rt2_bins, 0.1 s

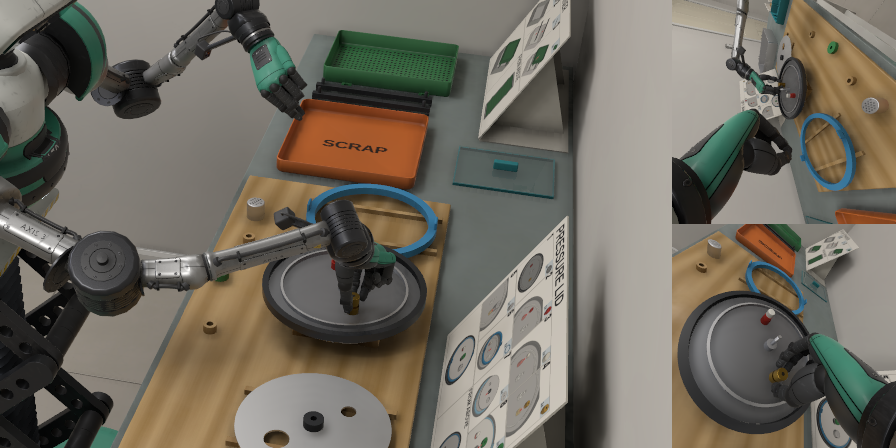R 628 -54 96, -1 0 -100, 25 97 0, 24, tips 15 27 124, 24 66 126, 6 66 125, -10 41 65, -22 39 59. L 460 301 216, 63 13 -77, -20 98 1, 0, tips 12 -41 123, 17 -49 125, 7 -45 63, -10 -43 56, -22 -42 51. Base. Camera 781 -1453 1149, -11 83 -55, 98 17 6

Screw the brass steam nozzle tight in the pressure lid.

0 128 128 128 128 128 134 192 128 128 128 128 128 128 128 128 128 128 128 128 128 128 128 128 128 128 128 128 128 255 128 128 128 128 128 128 128 128 128 128 128 128 128 128 128 128 128 128
